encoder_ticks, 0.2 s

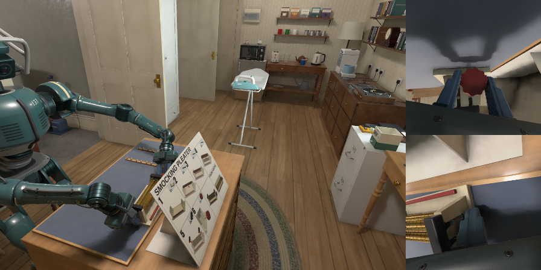R joints 81 18 -94 48 106 -56 -159, 656 -87 873, 22 43 -88, 9 -91 -42, 0. L joints 68 35 -77 51 -53 57 -96, 636 174 879, 24 -75 -62, 96 9 26, 38. Torso joints 388. Base. Camera 1064 -587 1534, -27 85 -45, 95 32 2
2968,2256,977,2596,3256,1415,238,0,2826,2445,1170,2631,1448,2699,952,38,388,0,0,2048

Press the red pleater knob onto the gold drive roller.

2968,2256,977,2596,3256,1415,238,0,2827,2444,1169,2634,1447,2696,955,28,388,0,0,2048
